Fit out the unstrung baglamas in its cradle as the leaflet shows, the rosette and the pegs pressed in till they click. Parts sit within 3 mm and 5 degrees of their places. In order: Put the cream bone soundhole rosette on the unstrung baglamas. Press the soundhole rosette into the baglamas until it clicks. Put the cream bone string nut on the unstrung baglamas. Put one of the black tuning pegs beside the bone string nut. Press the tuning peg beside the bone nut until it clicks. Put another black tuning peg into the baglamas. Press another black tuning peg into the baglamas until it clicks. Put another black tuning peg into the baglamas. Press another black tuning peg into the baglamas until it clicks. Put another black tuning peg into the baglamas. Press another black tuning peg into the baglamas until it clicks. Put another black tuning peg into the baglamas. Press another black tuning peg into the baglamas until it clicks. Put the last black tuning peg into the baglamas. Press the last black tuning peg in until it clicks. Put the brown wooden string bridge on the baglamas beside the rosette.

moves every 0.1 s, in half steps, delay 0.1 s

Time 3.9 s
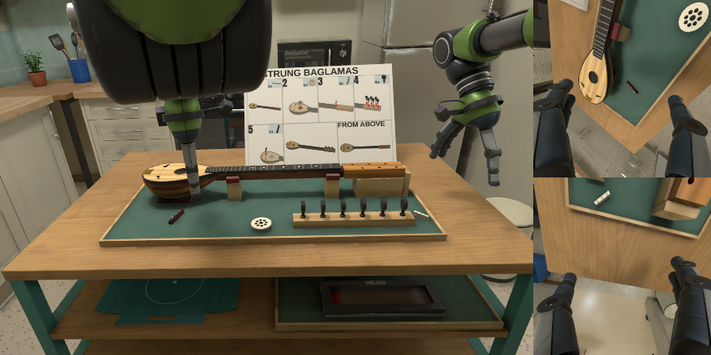C526 R600575413500600500471500596126t500425646i512574647m488574647e604490348 L460562400486588546525548416126t500575645i512426647m488426647e488499306

R500496496 L499498497
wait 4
L502498496
hold
hold
hold
Rt500501500i500499500m500499500 Lt500499500i500501500m500501500
R498498495502494501500t500503501i500498501m500498501 L505500496498506499500
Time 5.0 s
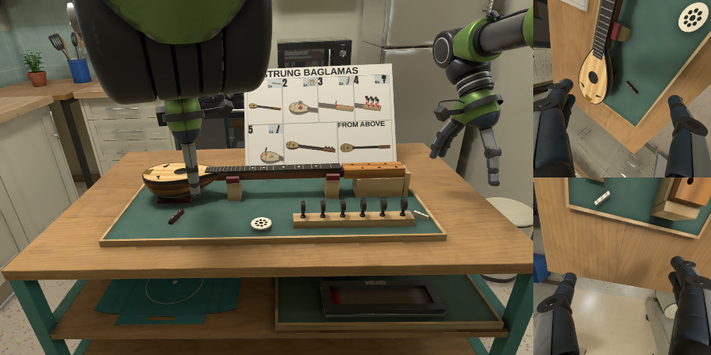C526 R600575413500600500471500596126t500425646i512574647m488574647e604490349 L461562400486588546525548416126t500575645i512426647m488426647e488499306

R497498496502486501500t500509503i500493502m500493502 L507500495498514499500t500498500
R496498495502480501500t500504500i500498500m500498500 L510502494496520500500t500496501i500503501m500503501
R496498495503478499500t500509503i500493502m500493502 L512502495496524500500t500498500i500503500m500503500
R494498494504476502500t500498498i500501499m500501499 L512502495494526499500t500495502i500505502m500505502
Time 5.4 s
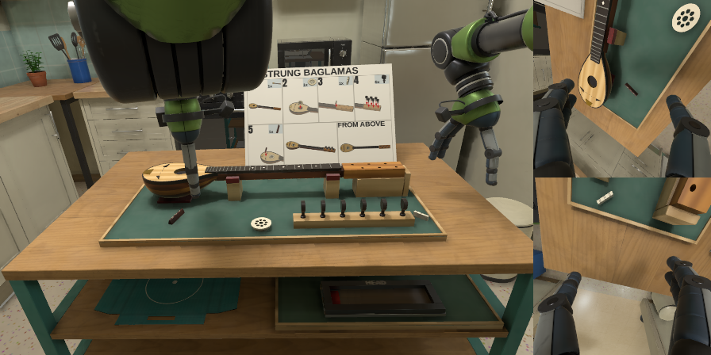C526 R599575413499600500464499593120t500432647i512569648m488569648e604491348 L462562400490589545518546413126t500572646i512428647m488428647e488499306

R494498494504474502500t500500498i500494499m500494499 L515502494494528499500t500499499i500502499m500502499
R492496493504472502500i500494498m500494498 L515504494494528499500t500496501i500502501m500502501
R493494492504472502500t500505499i500495499m500495499 L517504493494530499500t500490503i500507502m500507502
R493494492504472500500t500504500i500497499m500497499 L515504492493530501500t500499500i500501500m500501500
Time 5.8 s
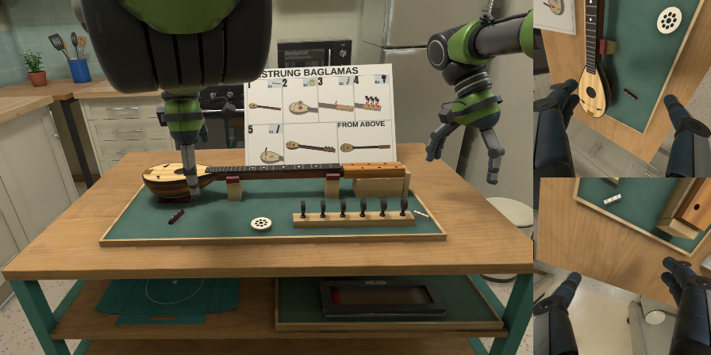C526 R598575413498600502450497587113t500433646i512562647m488562647e603494345 L464563399498590543504543410120t500568646i512432648m488432648e489498308

R494494490504470502500t500508500i500496500m500496500 L515504492491532500500t500493501i500506501m500506501
R492496489502468501500t500504500i500496500m500496500 L515504492493532501500t500504497i500498498m500498498
R492496489502468501500t500507500i500495500m500495500 L517502493493534501500t500499500i500501500m500501500
R491498491502468501500i500495500m500495500 L518504492492534502500t500488501i500509501m500509501
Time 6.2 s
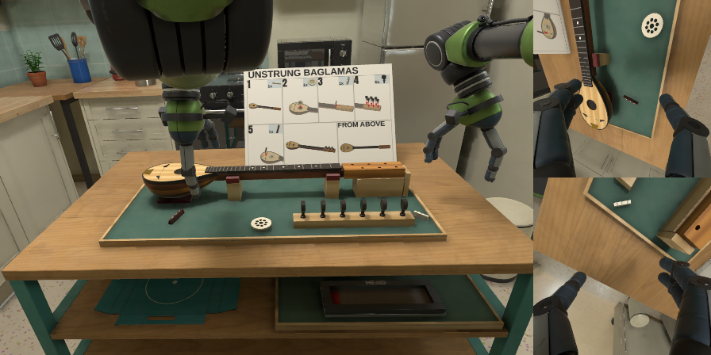C526 R597575412497600503436495577101t500440646i512558647m488558647e602498340 L467564398506592539487539409112t500564647i512436648m488436648e489496309

R491498491502468501500t500508500i500492500m500492500 L520506493492536502500t500498499i500502499m500502499
R490498490502466501500t500504500i500495500m500495500 L520508493492536502500
R489498492502464501500t500507500i500495500m500495500 L520506493492538502500t500500499i500500499m500500499
R487496491502464501500t500504500i500495500m500495500 L522504494492538502500t500486501i500510501m500510501
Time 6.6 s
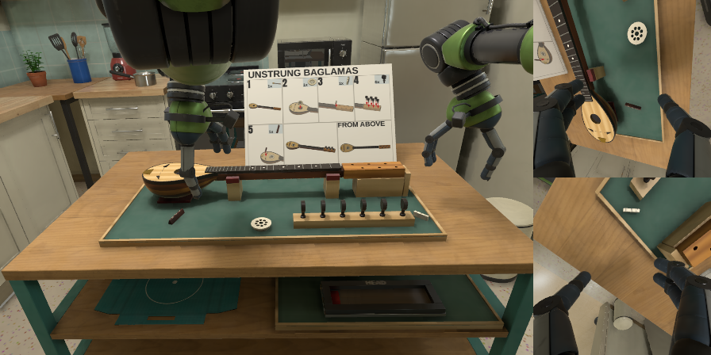C526 R595575411495600503422494563087t500447646i512551647m488551647e601501336 L470566398512594532468535412106t500561646i512439647m488439647e490495311

R487498491502464501500t500508499i500495500m500495500 L522504494491538504500t500500499i500499500m500499500
R487496491502464501500t500504500i500495500m500495500 L523506495493538505500t500495500i500505500m500505500
R485498490502464501500t500505498i500495498m500495498 L522506494493538505500t500505499i500499499m500499499
R485496490502464501500t500505495i500495497m500495497 L522506494493538505500t500498500
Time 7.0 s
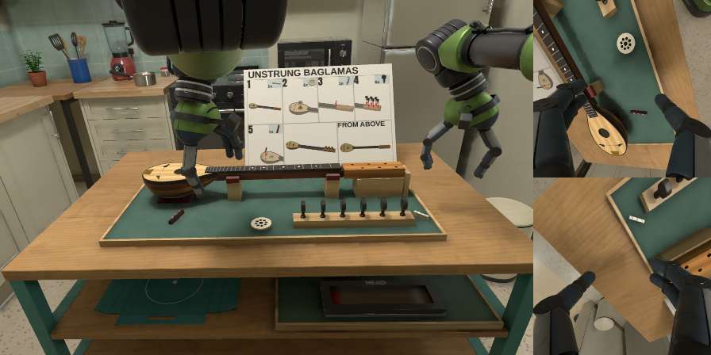C526 R593574410494600503411493545075t500454645i512546647m488546647e600504332 L474567397516596525448530420095t500555646i512443648m488443648e492493313

R483496489500462500500t500506493i500494493m500494493 L522504494492540507500t500490500i500505500m500505500
R483496489500462500500t500505493i500495493m500495493 L523506492493540508500t500500499i500500499m500500499
R483496489500462500500t500505493i500496493m500496493 L523506492493540508500t500493500i500507500m500507500
R483498489500464500500t500505493i500496493m500496493 L523506492494538506500t500504499i500501499m500501499
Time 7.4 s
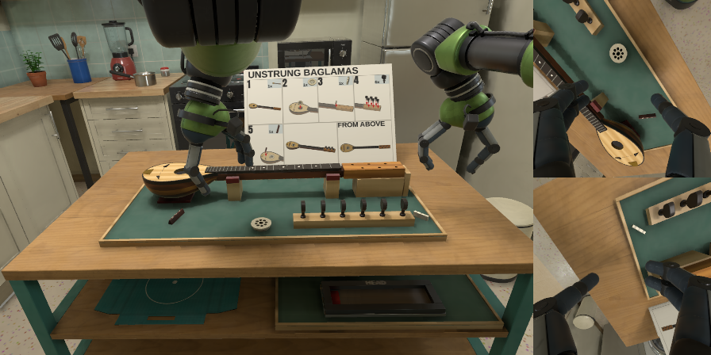C526 R590574408493600502403493524060t500461638i512538639m488538639e599507328 L478568396517597516430524433088t500551646i512446647m488446647e494492315

R483500489500464500500t500505499i500497499m500497499 L522504494494538506500t500496500i500502500m500502500
R483500486501464498500t500503496i500497496m500497496 L522504494496538507500t500502500i500501500m500501500
R482500483501464498500t500504498i500497499m500497499 L522506494495540509500t500499500i500503500m500503500
R483498482501464498500t500510496i500492498m500492498 L523506492497538510500t500497500
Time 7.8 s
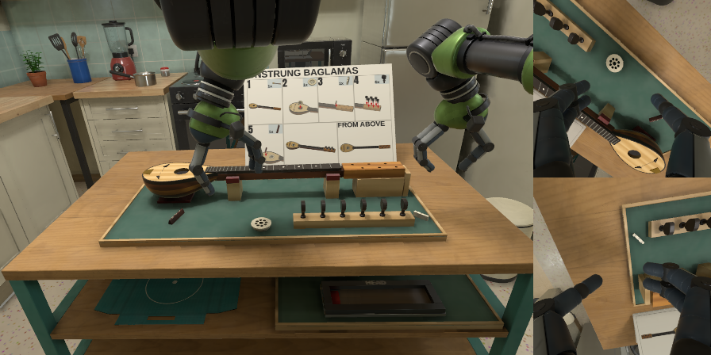C526 R587574407493600500400493503050t500466633i512534635m488534635e598509325 L481570395517598509416519450085t500550646i512449647m488449647e497492315

R483498482501464498500t500503498i500497497m500497497 L523504492498538508500t500498500
R482498479501464498500t500501498 L524506490498536508500t500496500i500504500m500504500
R481498481501466498500t500500499i500500497m500500497 L523506492498536508500t500489499i500510500m500510500
R481498481501466498500t500503498i500497498m500497498 L523506492498536508500t500499500i500502500m500502500
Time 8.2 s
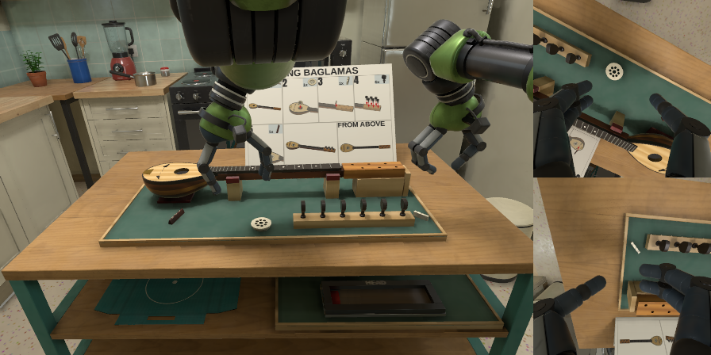C526 R584574403495600499402495480042t500471630i512529631m488529631e598513318 L485571394513599504405513471074t500545646i512454647m488454647e502496312

R482498483501468498500t500502500i500496500m500496500 L520506493498536508500t500492499i500507500m500507500
R481500481501468498500t500503499i500498500m500498500 L520506493498534508500t500503500i500499500m500499500
R482500479502468496500t500501500i500498500m500498500 L520506493500534509500t500500499i500501500m500501500
R482500479502470496500t500503499i500498499m500498499 L520506493501532507500t500503500
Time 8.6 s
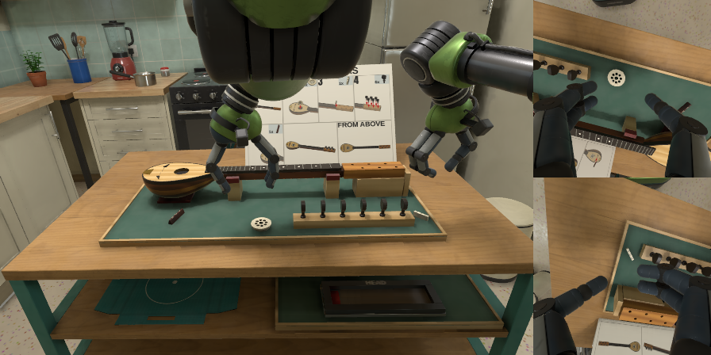C526 R581574401496600498407496464036t500474629i512526631m488526631e598514315 L488572393509600501401509489068t500542645i512457647m488457647e504498310

R483500477502472496500t500501501i500498500m500498500 L518504492501530507500t500499500
R482498479501472498500t500502499i500498499m500498499 L515504492501528507500t500495500i500503500m500503500
R485500481501474498500t500500501i500498501m500498501 L515504494501528507500t500498500
R484498482503474499500t500502499i500499500m500499500 L515504494501528507500t500495500i500504500m500504500
